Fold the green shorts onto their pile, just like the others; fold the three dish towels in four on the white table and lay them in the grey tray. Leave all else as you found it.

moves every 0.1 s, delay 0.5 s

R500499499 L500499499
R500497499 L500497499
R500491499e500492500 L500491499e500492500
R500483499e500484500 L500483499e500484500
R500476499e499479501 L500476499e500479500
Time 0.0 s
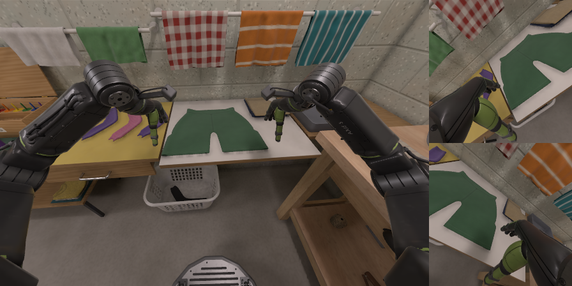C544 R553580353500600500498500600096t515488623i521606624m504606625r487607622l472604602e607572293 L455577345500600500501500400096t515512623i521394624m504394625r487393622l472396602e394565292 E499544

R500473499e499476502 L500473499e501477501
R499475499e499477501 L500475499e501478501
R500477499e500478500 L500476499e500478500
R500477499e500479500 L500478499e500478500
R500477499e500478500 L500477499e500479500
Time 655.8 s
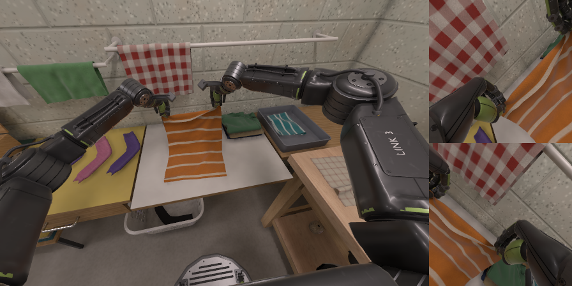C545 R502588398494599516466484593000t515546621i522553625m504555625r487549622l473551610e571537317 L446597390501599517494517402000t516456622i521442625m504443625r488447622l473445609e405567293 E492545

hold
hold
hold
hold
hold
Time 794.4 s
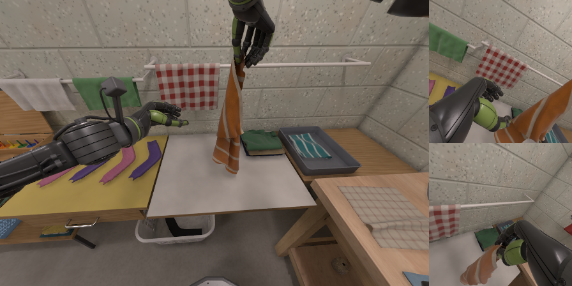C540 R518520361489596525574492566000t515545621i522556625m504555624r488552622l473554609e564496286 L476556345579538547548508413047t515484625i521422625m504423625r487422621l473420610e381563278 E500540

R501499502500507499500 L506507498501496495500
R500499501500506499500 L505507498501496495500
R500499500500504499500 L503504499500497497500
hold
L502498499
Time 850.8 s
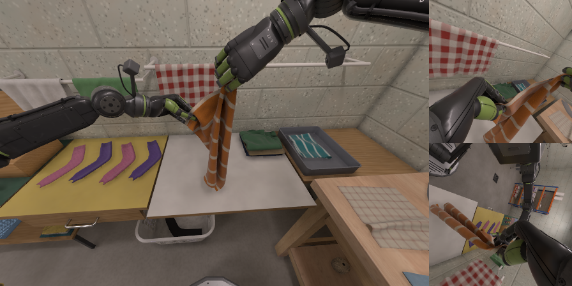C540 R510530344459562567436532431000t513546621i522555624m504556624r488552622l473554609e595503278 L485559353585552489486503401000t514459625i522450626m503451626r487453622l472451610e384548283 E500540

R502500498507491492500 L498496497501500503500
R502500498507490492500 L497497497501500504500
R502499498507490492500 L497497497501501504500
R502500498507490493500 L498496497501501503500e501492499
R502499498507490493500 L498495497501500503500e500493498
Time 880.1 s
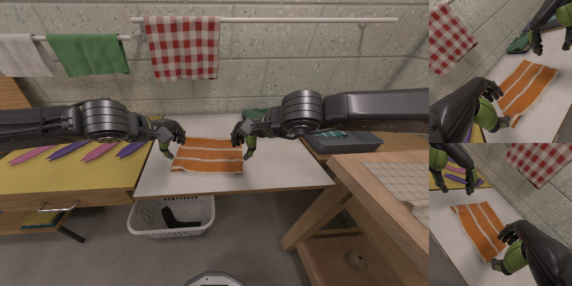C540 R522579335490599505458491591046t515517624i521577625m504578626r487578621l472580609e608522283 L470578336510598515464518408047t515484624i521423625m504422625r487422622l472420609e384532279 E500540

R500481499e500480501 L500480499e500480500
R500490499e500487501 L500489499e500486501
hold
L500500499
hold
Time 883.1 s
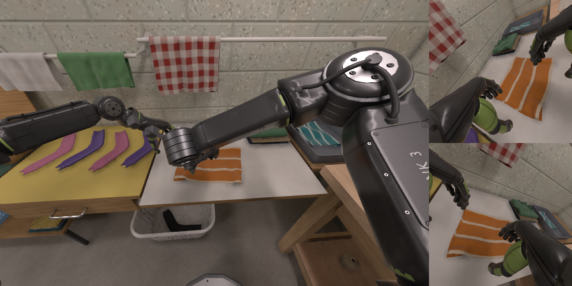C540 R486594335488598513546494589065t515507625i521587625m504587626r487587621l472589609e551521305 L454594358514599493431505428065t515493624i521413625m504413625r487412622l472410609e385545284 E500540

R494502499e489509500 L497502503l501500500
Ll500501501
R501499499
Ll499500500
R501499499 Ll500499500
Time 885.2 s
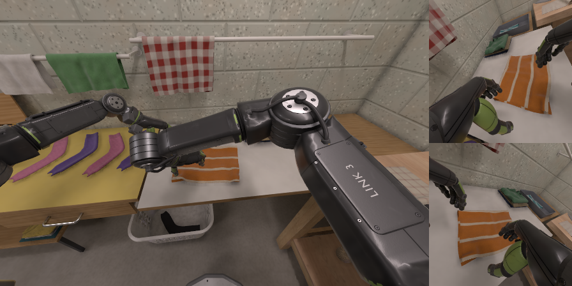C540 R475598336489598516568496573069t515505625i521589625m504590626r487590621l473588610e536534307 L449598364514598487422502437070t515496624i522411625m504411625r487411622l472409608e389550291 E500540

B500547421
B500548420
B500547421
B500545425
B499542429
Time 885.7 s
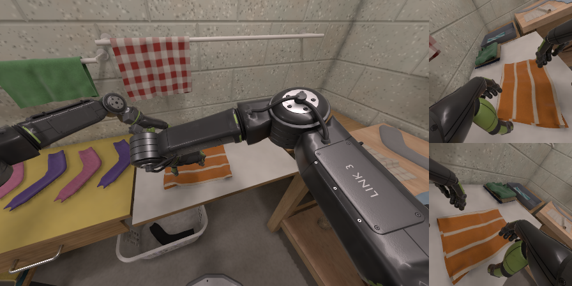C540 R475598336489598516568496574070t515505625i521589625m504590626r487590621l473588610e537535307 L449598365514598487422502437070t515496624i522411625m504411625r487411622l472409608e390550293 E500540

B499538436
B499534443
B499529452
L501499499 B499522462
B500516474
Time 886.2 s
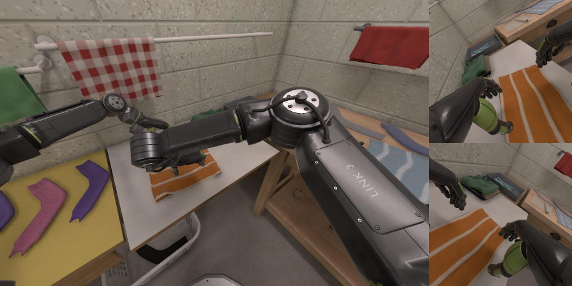C540 R476598336489598516568496573070t515505625i521589625m504590626r487590621l473588610e538535308 L450599365514598487422502437070t515496624i522411625m504411625r487411622l472409608e391550290 E500540

B500509485
hold
hold
hold
hold
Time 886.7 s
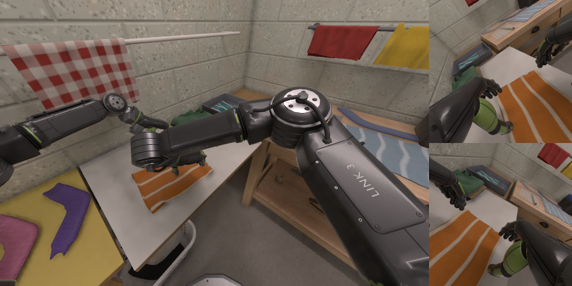C540 R476598336489598515568496573070t515505625i521589625m504590626r487590621l473588610e538534307 L450599365514598487422502437070t515496624i522411625m504411625r487411622l472409608e391550291 E500540

hold
hold
hold
hold
hold
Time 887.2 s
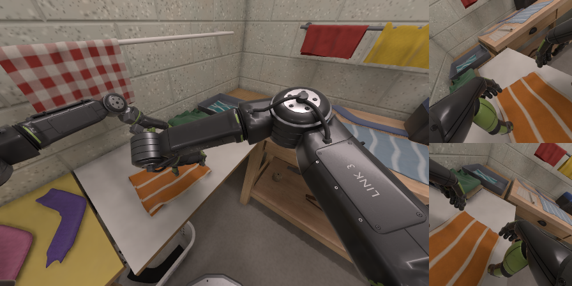C540 R476598336489598516568496573070t515505625i521589625m504590626r487590621l473588610e538534308 L450598364514598487422502437070t515496624i522411625m504411625r487411622l472409608e390550290 E500540

E512508
E532521
E548532
E547531
hold
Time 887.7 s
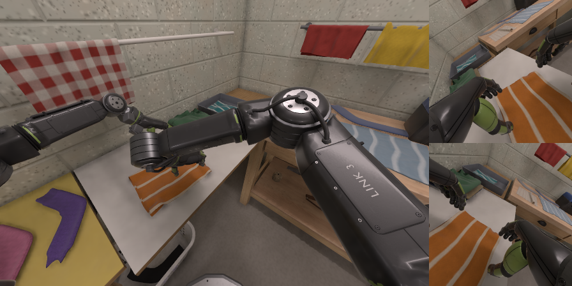C540 R476598336489598516568496573070t515505625i521589625m504590626r487590621l473588610e537534308 L450599364514598487422502437070t515496624i522411625m504411625r487411622l472409608e390550290 E500540

hold
hold
hold
hold
hold
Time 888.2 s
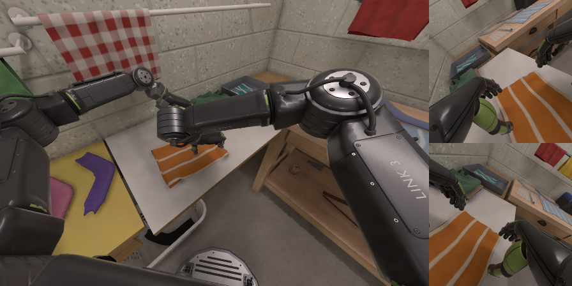C547 R495596340492598517580496560070t515505625i521589625m504590626r487590621l473588610e551532301 L474596373511598484412502452070t515496624i522411625m504411625r487411622l472409608e403547310 E510547

hold
R497502498 L497502498
R494505498e495510502 L494505497500499500500
R492508498500499500500e494517504 L493507496
R492509498e495516503 L493509496
R492510498501499501500e494518503 L493510496
R493511498e496522503 L493511496500499501500
R494512498e495524503 L494511496
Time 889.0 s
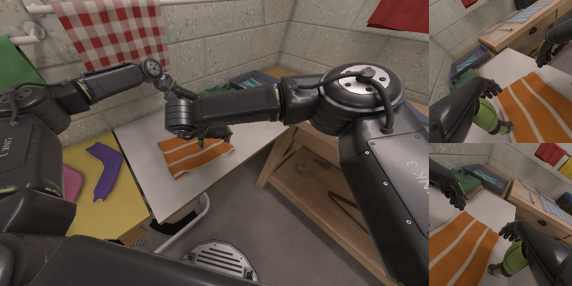C548 R498596340493598517582496558070t515505625i521589625m504590626r487590621l473588610e552532300 L479596374511598484411503455070t515496624i522411625m504411625r487411622l472409608e405547313 E512548

R494513498e496523502 L494512497
R495513499e495518501 L496513497
R497513499e495520501 L497513497
R498513499e497521501 L498513497
R498513498e497518499 L498513498
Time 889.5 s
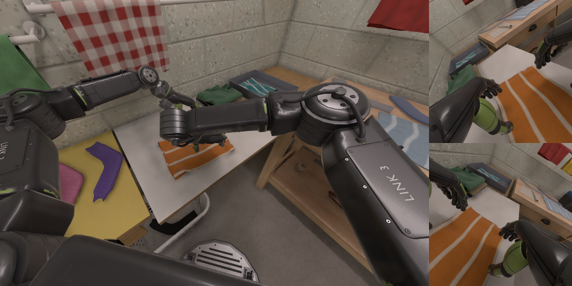C548 R494601339492598518581496559070t515505625i521589625m504590626r487590621l473588610e550541302 L474601372511598484412502453070t515496624i522411625m504411625r487411622l472409608e402549310 E512548

R498513498e498516499 L499513497
R499511498e499513499 L499510498
R500512499e498512499 L500511498
R500509499e498512499 L500509499
R500504499e499508499 L501504499
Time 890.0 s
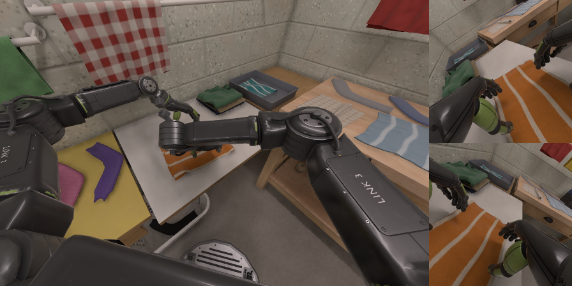C548 R491609339492598518581496559070t515505625i521589625m504590626r487590621l473588610e548553302 L472609371511598484412502453070t515496624i522411625m504411625r487411622l472409608e400552309 E512548

hold
hold
hold
hold
hold
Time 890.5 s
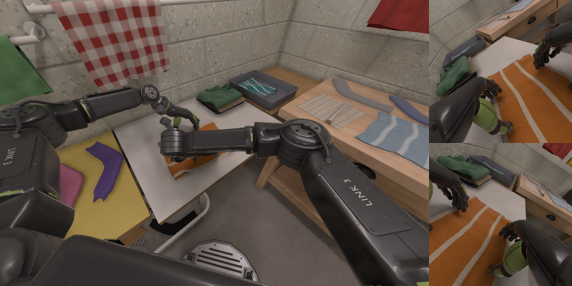C548 R490616339492598518581496559070t515505625i521589625m504590626r487590621l473588610e547560302 L471616371511598484412502453070t515496624i522411625m504411625r487411622l472409608e400555309 E512548

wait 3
R500502499 L501501499
R500506500 L501506498
R499508501 L501509498
R499508501 L502509498
R500507501 L502507498
R501505500 L501505498
L501505498
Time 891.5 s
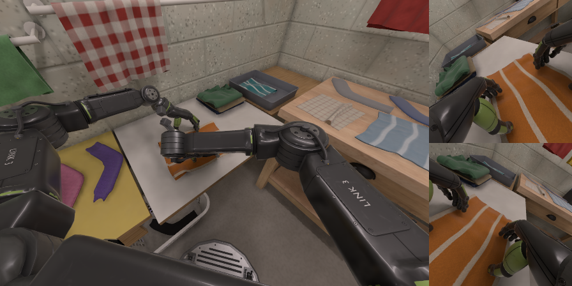C548 R490617339492598518581496559070t515505625i521589625m504590626r487590621l473588610e547561302 L471617371511598484412502453070t515496624i522411625m504411625r487411622l472409608e400555309 E512548

R501504500
R501503500t501500500 Lr501499500
L500505498
Lr500498500
Lt501499500m500499501
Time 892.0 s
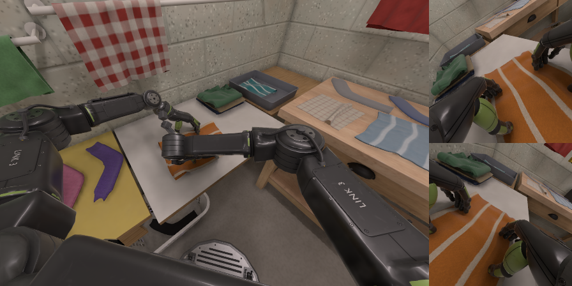C548 R489620341491598518581496559070t514504624i521589625m504590625r487590621l473588610e546563302 L472620371511598485412503453070t515496624i522411625m504411625r487411622l472409608e401557310 E512548

hold
hold
R500503499500500500500 Lm500498501
R501503499499500501500 L500505498499500500500t500498501
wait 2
Rt501500500 Lr500501500
R500504500 L500505498
L500504498t500498500
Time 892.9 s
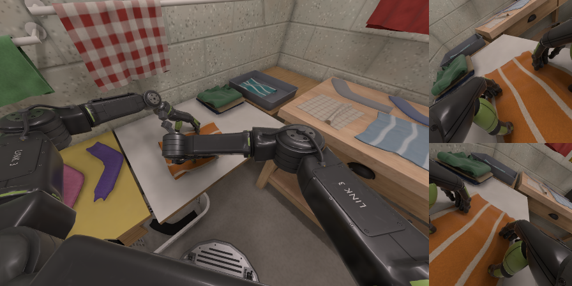C548 R489620341491598518581497559070t515504624i521589625m504590625r487590621l473588610e546563302 L472620371511598485412503453071t515497624i522411625m504411625r488410622l472409608e401558310 E512548

Rr500500501
Rt501501500m501500500
R501503499
Rr501499500
Rm500500501
Li499501500m499499500r500504500l500503501
Lt500491500i499506500m500502500r500507500l500506501
Lt501482499i499511500m500505499
Rr499500500 L501505498t501475498i500513500m500508500r500504500l500504500
Lt501477497i500512499m500509499r500506500l500504500
Rt500501501 Li500510499m500510500r500510500l500508500
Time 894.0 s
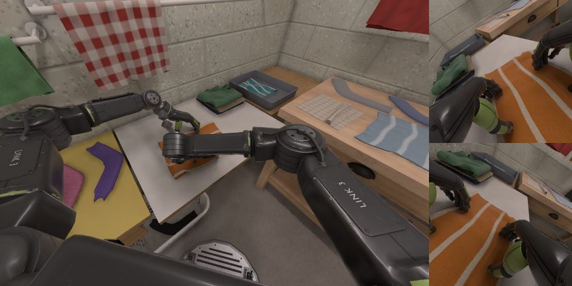C548 R490620341491598517581497559070t515504624i521589625m505589625r488590622l473588610e547563302 L471620371511598485412503453070t515496625i522411625m504411625r488410622l472409608e401558310 E512548

Rt500503500i500499500r500495500l500499500 Lt500496499m500509500r500510500l500508500
Rt500510500i499496500m500498500r500494500l500498500 Lt499504501i500500501m500504500r500505500l500504500
Rt500518499i499491500m500496500l499499499 Lt499513502i500493501m500499501r500498500l500497500
Rt501524498i499488500m500493500r500496500l499500499 Lt499516502i501490501m500496501r500494500l500493500
Rt500516499m500493500r500494500l499499498 Lt499515501
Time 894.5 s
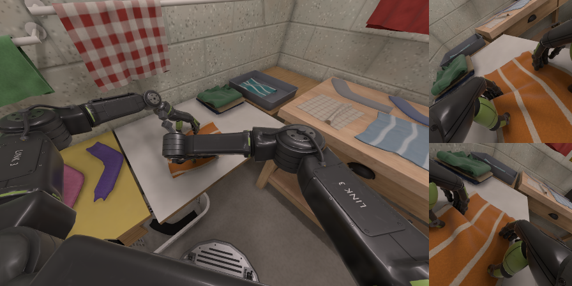C548 R490620341491598517581497559070t515504624i521589625m504589625r488590622l473588610e547563302 L472621371511598485412503453039t516474623i521425625m504416625r488417621l472417610e401558310 E512548

Rt500507499i500494499m500491500r500491500l499495498 Lt499513501m499496501r499495501
Ri500496499m500491500r500488500l499493498 Lt498511501i500498500m499496501
R499504498t499498500l499494499 Lt498509501r499497500
Rt499497500i501499500 Lt499500500i500501500m500499500r500506500l500505500
Rt499494501i501503501m499500501r499500500l500502500 Lt500490499i500505500m500502500r500507500l500507500
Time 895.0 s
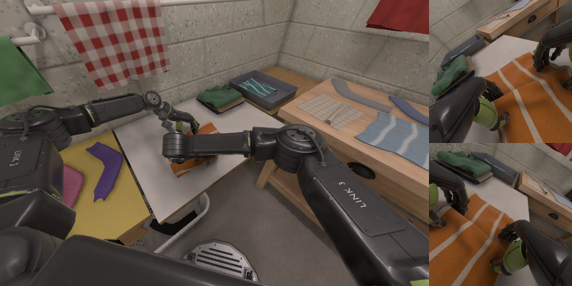C548 R490620341491598517581497559049t516519624i520580625m504586625r488585622l474582611e547563302 L472621371512598485412504453040t516478623i521424625m505422625r488422621l472420610e401558310 E512548

R500503498t500489501i500507501m499504501r499506500l500508501 Lt501481497i499509499m500504499
Rt500487501i500509500m500506500r500509500l500511500 Lt501474495i499512498m500506499
Rt500488501i500507500m500506501r500509500 Lt501482497m500506500r500505500l500503500
Rt499490501m500506501r500508500l500504499 Lt500495499m500505500r500507500l500505500
Rt499491500m499505501 Lt499503502i500501501m500505501r500508500l500506500
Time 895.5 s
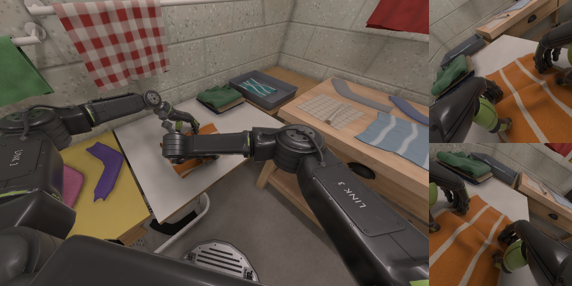C548 R490620341492598518581496559035t515525623i521573624m505577625r488574621l472574609e546563302 L472620371511598485412503453054t515488625i521420625m504420625r487419622l472418610e401558310 E512548

Rt499493500r500504501l500501500 Lt499506502i501499501r500507500l500505500
Rt499500500i500499500m500501501r500494501l500494500 L499505497t499506502i501498501
Rt500511499i500496500m500498500r500492500 Lt499506501i500497500m500499500r500501500l500499500
Rt500520498i500492500m500495500 Lt499507502i500497501m500499501r500498500l500497500
Rt501526496i500489499m500494499r500495500 Lt500507502i500497501r500496500l500495500
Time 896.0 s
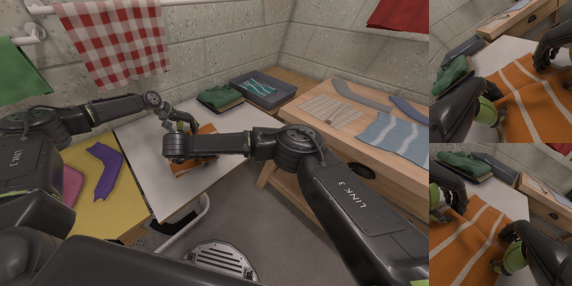C548 R489620341491598517581497559055t516513624i521583625m504582625r488584621l472585609e546563302 L472621371512598486412504453020t517464621i520433624m504426624r488426621l472426610e401558310 E512548

Rt501522496i500489499m500492500r500494500l500497500 Lt500503501r500501501l500501500
Rt501516496i500489498m500491499r500492500l500494500 L498506497499500500500t500496499i500503499m500501500r500504501l500504500
Ri500492499m500491500r500490500l500492500 Lt500489498i500507499m500503500
R499504499t500503500i500495499m500493500r500491500l500493500 L499505497t501482495i500511498m500504499
Rt500501501i500496500m500494500r499492500l500494500 Lt502482494i500510498m500505499r500503499l500502500
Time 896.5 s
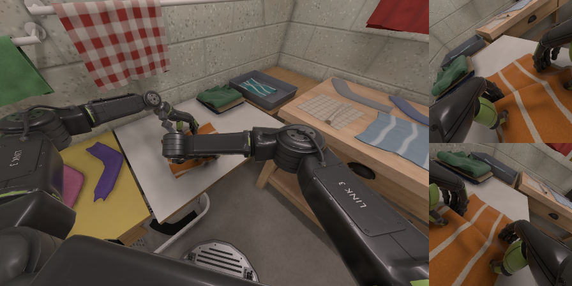C548 R490620341491598517581497559048t516517624i521579625m504581625r488580621l472580609e547563302 L472621371512598486412504453028t515472623i521430625m504429624r488431621l472429610e401558310 E512548

R499503498t499499501i500498500r499494501l500495500 Lt501487495i499508498m500505499r500503499l500503500
Rt500503500i500497500m500496500r500494501l500495500 L499505497i499506498m500505499l500504500
R499504498500500501500i500497499m500496500r500496500 Lt500494498r500501500
R500504498t500506498i500495499m500496499r500498500l500497500 L498505497
R500503498t500507497i499494499m500496499r500498500l500497500 Lt501493498i500506499m500503500l500501500
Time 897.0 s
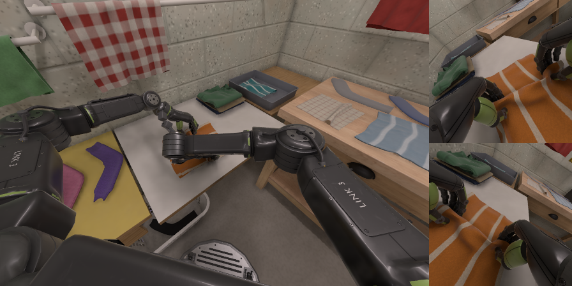C548 R490620341492598517581497559011t517541619i521564623m504570624r488571621l472572609e546563302 L472621371513598486412505453015t516463622i521435625m504431624r488432622l472431610e400558310 E512548

R500503498500500501500t500507497m500496499r500499500 L499505498499500500500m500504500l500502500
Rt501507498i500495499m500497500l500498500 Li500507498
R500503498500500500500i500494498m500497500l500498500 Lt501492497i500508498m500505500
Rt501508497l500498500 Ll500501500
R500504498t501509497i500493498m500497500l500498500 L498506497
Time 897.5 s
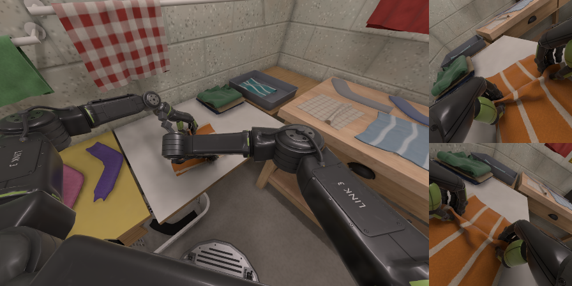C548 R490620341492598517581496559003t517544620i521559623m505563624r488564621l472565609e546562302 L472621371513598486412505453003t516455619i520439623m504436623r488435620l472436610e400558310 E512548

Rl500498500 L498506497t500491497m500505499l500502500
R499503498500500501500i500492498m500497500 Li500509497
Rt501509496i499491497m500496499 Lt500490496
Rl500499500 L498505498
Rt501510496i499491497 Lm500505499
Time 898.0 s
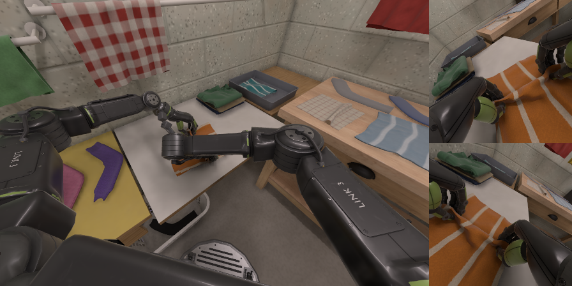C548 R490621341493598518581495559000t516545620i521559624m505560623r488563620l472561609e546562302 L472621371514598486412506453002t517455620i521440624m504437624r488435620l472438610e400559310 E512548

Rl500499500
R500504498
Ri500490497l500499500 Li499510497
Rm500496500
Rm500495499
Rt501511495
Rl500499500 L498506498l500501500
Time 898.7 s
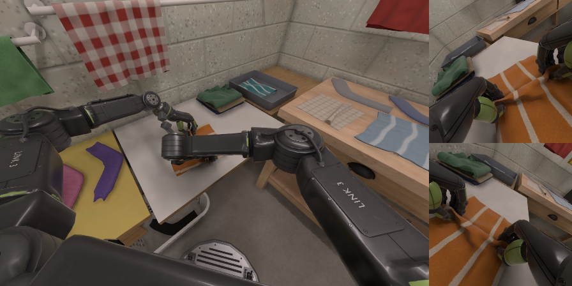C548 R489620341493598518581495559000t516546621i521559625m505559623r488563620l473559609e545562302 L472621371514598486412506453001t517454620i521439625m504438624r488435620l472440610e400559310 E512548

R500503498 L498505498
R500499498 L498500498500500501500
R500493498499500500500 L497495498500499501500
R501488498499500500500i499490496 L498489498501499500500t500490496r500501500
R501484498t501512495m500496499r500499500 L499484498t500489496
R502482498499500500500 L500482499501499499500i499511496m500504498
R501481498 L500481499502499499500l501501500
R501481499499500500500 L500480499502499499500t501489495m500505498
R501481499i499489497 L500480499502499498500t501489495
